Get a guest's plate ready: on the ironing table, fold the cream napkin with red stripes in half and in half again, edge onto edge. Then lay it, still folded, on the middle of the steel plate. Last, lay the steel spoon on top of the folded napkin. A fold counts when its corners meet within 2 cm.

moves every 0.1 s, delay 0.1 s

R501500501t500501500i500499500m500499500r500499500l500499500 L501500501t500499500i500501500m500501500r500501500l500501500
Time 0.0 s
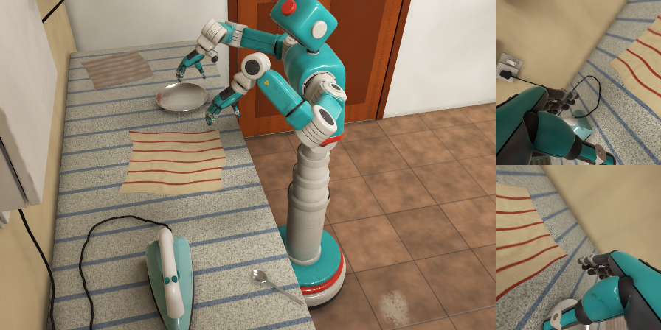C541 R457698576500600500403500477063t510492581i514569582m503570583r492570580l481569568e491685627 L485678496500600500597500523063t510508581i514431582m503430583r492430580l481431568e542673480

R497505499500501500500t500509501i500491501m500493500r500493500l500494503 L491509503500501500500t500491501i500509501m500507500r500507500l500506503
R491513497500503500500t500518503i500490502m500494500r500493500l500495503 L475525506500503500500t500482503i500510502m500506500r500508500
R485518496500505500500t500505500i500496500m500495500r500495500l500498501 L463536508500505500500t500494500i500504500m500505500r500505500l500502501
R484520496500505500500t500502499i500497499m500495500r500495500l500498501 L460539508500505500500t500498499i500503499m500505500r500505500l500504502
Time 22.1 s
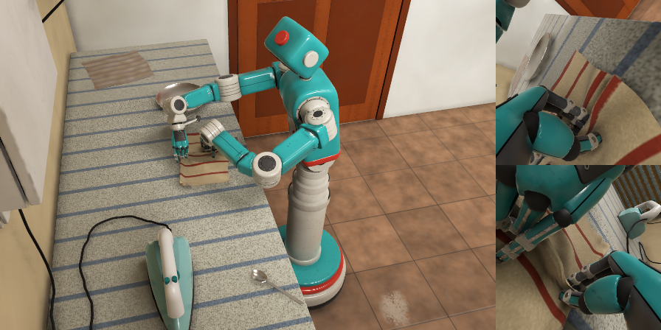C541 R451748540500600500523500403000t509520583i514530582m502531583r492528581l482558572e485715589 L472749546500600500524500403007t510487582i514470582m503471582r492471580l482441572e515723495

Rm501495498l500498501 Lt501483496i499506497m500502498
R502501501 L501499501t501484496i499506497
R502497501l500501500 L501494501l500501500e499493499
R502491501l500501500 L502488501i500506497m501503499e497490500
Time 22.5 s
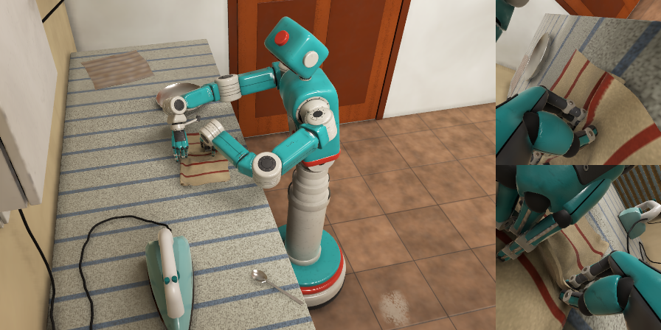C541 R450748540500600500523500403000t509521583i513529582m503531583r492528581l482556573e485715589 L472748546500600500524500403000t510480581i513470581m502471581r492471580l482442572e515722495

R503483501 L502483501t502488496i500507497e498491500
R504479502l500501500 L502480501m501504499l500501500
R504479502 L502479501
R504484502t502519493 L502484501t501487496i498507496m500505498
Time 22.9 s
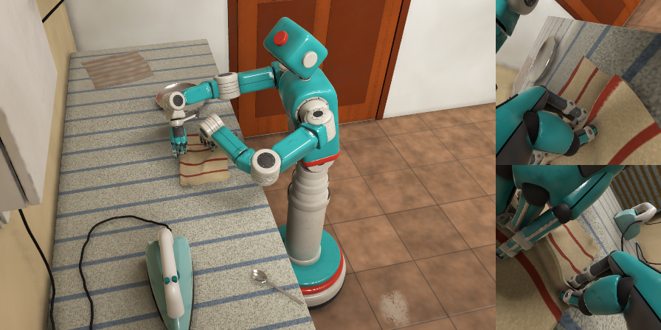C541 R450742540500600500523500403000t509521583i513530582m503531583r492528580l482558572e485711589 L472742546500600500524500403000t510480581i515471581m503470582r491471581l482443572e514718495

L502492500t502486496m500506498l500501500
hold
R503499502 L501499501i499508496
Ll500501500
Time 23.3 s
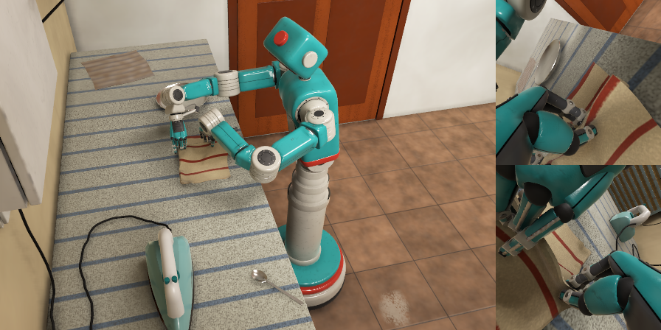C541 R450739540500600500523500403000t509521583i513530582m503531583r492528580l482558572e485710589 L472739546500600500524500403000t510480582i513470582m504471583r491471581l482445572e514717495

hold
hold
Ll500501500
R506489501499499502500 L504489500500499500500
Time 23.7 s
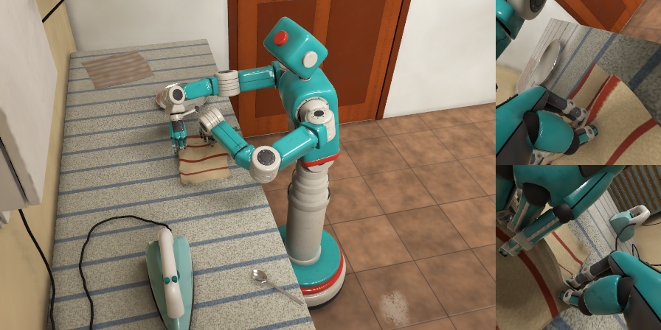C541 R450739540500600500523500403000t509521583i513530582m503531583r492528580l482558572e485710589 L472738546500600500524500403000t510480582i514471582m504471584r491471581l482446572e514717495

R512471498498497506500 L508471499500497500500
R516457494498495509500 L512457496500495500500
R518453489497495510500e501476499 L515453492500495500500l500501500
R519456482497496509500 L516455484500496500500
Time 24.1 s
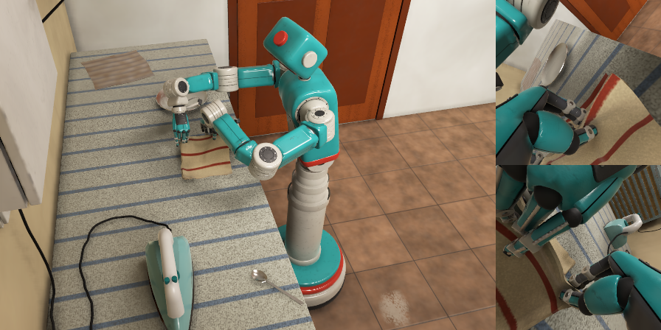C541 R454726538491600497528500404000t509521583i513530582m503531583r492528580l482558572e485703592 L475726544500600500528500404000t510480582i514471582m504471584r492471581l482446572e515710493

R520460476497496508500 L517460477500496500500
R521471468498496506500 L518471469500496500500
R521486460499497504500e522482457 L518486462500497500500l500501500
R516501466499498501500e522489462 L514500468500498500500
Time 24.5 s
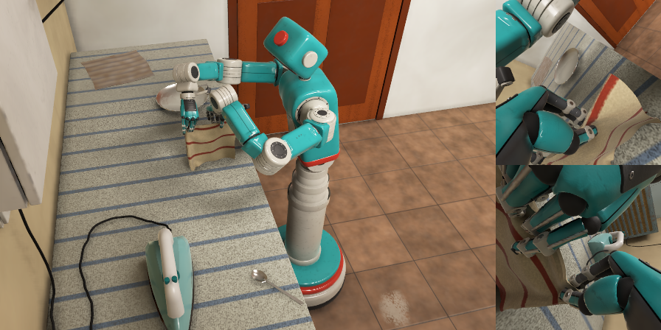C541 R461712526482598494534500406000t509521583i513530582m503531583r492528580l482558572e491695581 L482712534500600500534500406000t510480582i514471582m504471584r492471581l482447572e522705487

R508512485500498500500e510500482 L507512485
R499518508500499498500e493508508 L499518507499499499500l500501500
R494521526500500497500e481515527 L493521524
R491521536501500496500 L490520534e485506511
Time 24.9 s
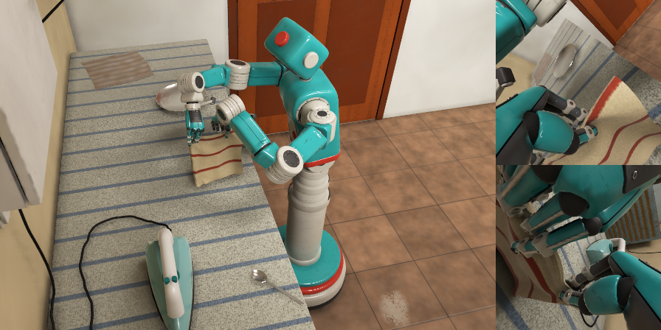C541 R462717521483598493535500406000t509521583i513530582m503531583r492528580l482558572e489696582 L484717529500600500535500406000t510480582i514471582m504471584r492471581l482448572e523708486

R490519539502500496500 L489518538l500501500
R490518539502500496500 L489517539
R489521539502500496500 L489520539
R488523539501500496500 L488522538l500501500
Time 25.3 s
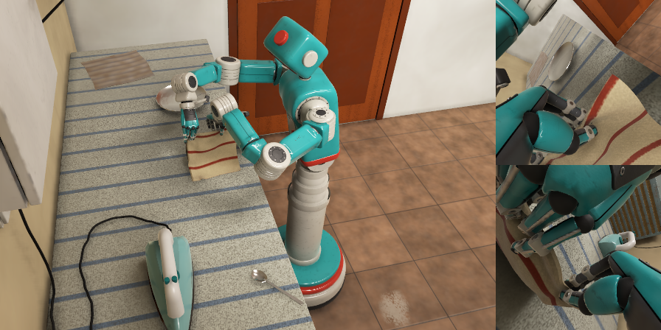C541 R458725536489599496535500406000t509521583i513530582m503531583r492528580l482558572e484702596 L479725545501600500535500407000t510480582i514471582m504471584r492471580l482449572e515710493

R489525539501500496500 L489525538
R490526538502500496500 L489526537
R490526536502500496500 L489526536l500501500
R490526534502500497500 L490526533
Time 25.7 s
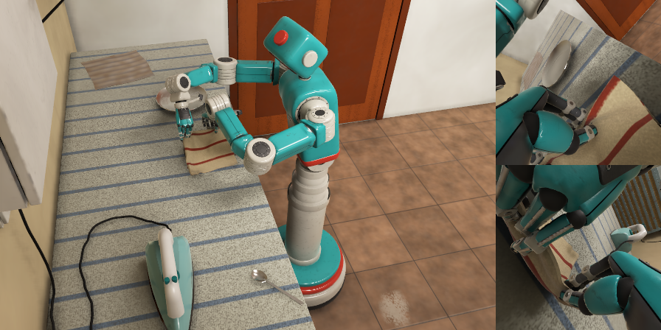C541 R452736551495600498535500406000t509521583i513530582m503531583r492528580l482558572e483708605 L473735560501600500535499407000t510480582i514471582m504471584r492471580l482450572e508715504

R492524531502500497500 L492525530
R493520527501500497500 L493520527l500501500
R494516523501500498500 L494515523
R497510517501500499500 L496510516t501488496i499506497m499504497r500498500
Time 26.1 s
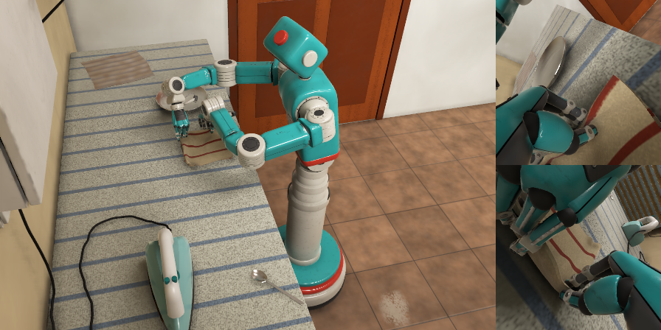C541 R448745564499600499535499406000t509521583i513530582m503531583r492528580l482558572e484713609 L469745572501600500536499407000t510480582i514471582m504471584r492471580l482451572e504719514

L499504507t501496499i500495501m498494500r499490501l500498500
Lt500506500i500483502m499481501r499481501l500496500
Lt500510501i500479501m500478501r500481500
Lt500511501m500484499r500488500
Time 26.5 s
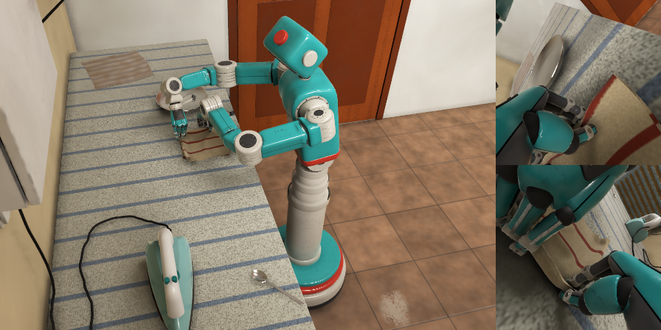C541 R447747567500600500535500406000t509521583i513530582m503531583r492528580l482558572e484713609 L468747575500600500536500407010t510481582i514461583m502460584r491459581l481448572e503719516

Lr501493499
Lt500502500
hold
hold
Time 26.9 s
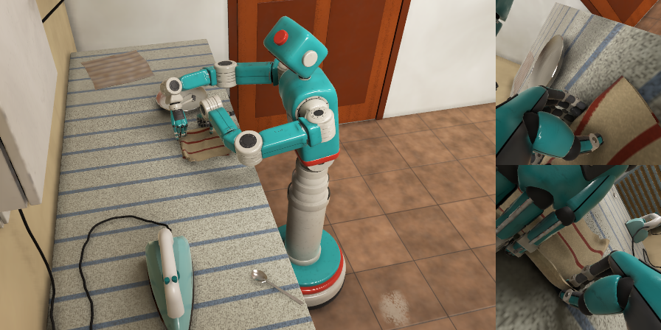C541 R447747567500600500535500406000t509521583i513530582m503531583r492528580l482558572e484713609 L468747575500600500536500407031t510489582i514449583m503449583r492449580l481448572e503719515

hold
L502496500
L502491500
L501482500
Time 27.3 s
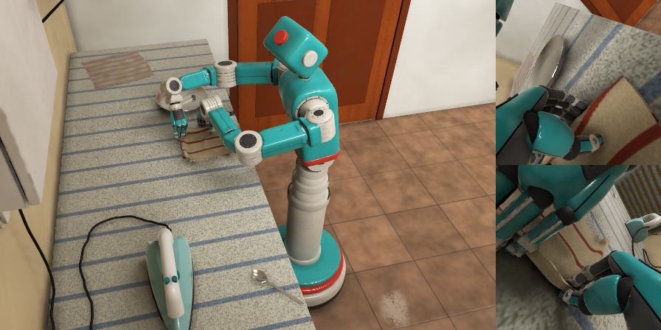C541 R447747567500600500535500406000t509521583i513530582m503531583r492528580l482558572e484713609 L468746575500600500536500407031t510489582i514449583m502449583r492449580l481448572e503719516

L501472499
L502473499
L502485499
hold
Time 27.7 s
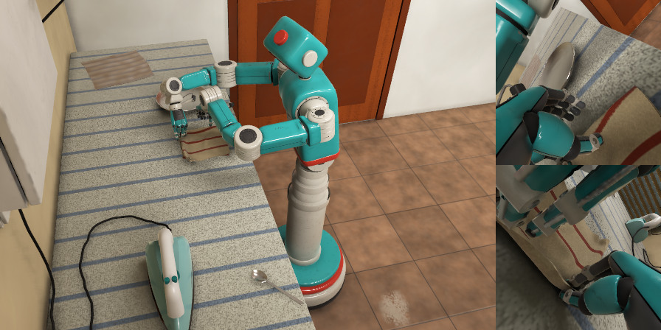C541 R447747567500600500535500406000t509521583i513530582m503531583r492528580l482558572e484713609 L468737575500600500535500407031t510489582i514449583m502449583r492449580l481448572e502714516

hold
hold
L502499500
hold
R504500500
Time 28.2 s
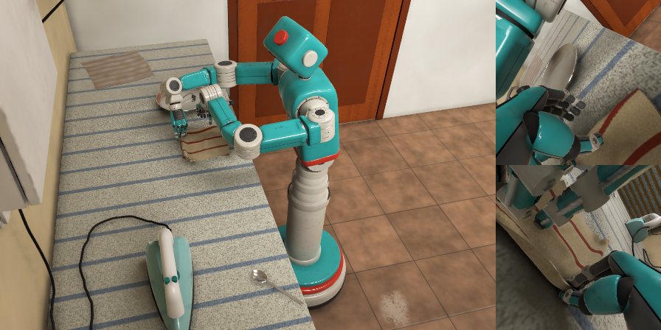C541 R447747567500600500535500406000t509521583i513530582m503531583r492528580l482558572e484713609 L468736575500600500536500407031t510489582i514449583m502449583r492449580l481448572e502714516

hold
hold
hold
hold
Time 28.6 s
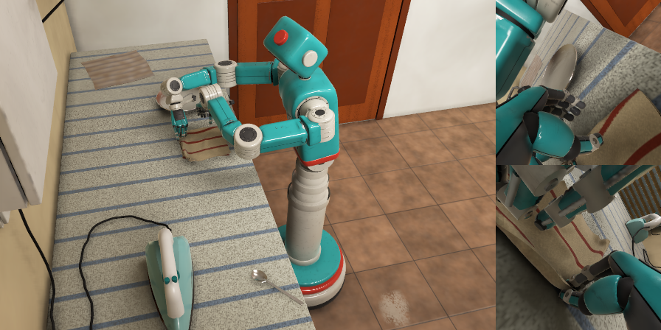C541 R447747567500600500535500406000t509521583i513530582m503531583r492528580l482558572e484713610 L468736575500600500536500407031t510489582i514449583m502449583r492449580l481448572e502714516

Lt500504500i499495500m500505498r500503499
Lt500510499i498489499m501515488r500513493l502509499
Lt500516498i497485498m501521476r501524478l504522490
Lt500515497i497487497m501517472r502520470l505526475
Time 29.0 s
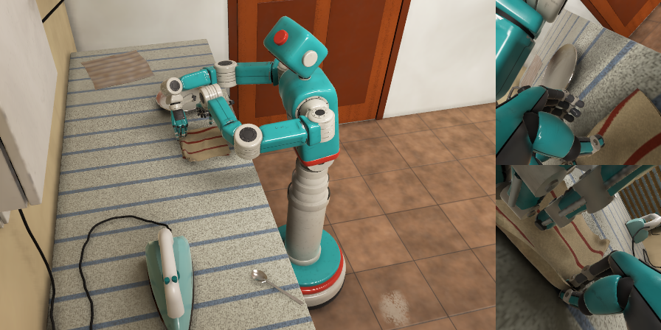C541 R447747567500600500535500406000t509521583i513530582m503531583r492528580l482558572e484713610 L468736575500600500536500407035t510495582i513441583m503459576r492457576l483453572e502714516

Lm501508479r501511472l503517472
Li499496499l501506479
Lm500500495l500500490
Lr500500498
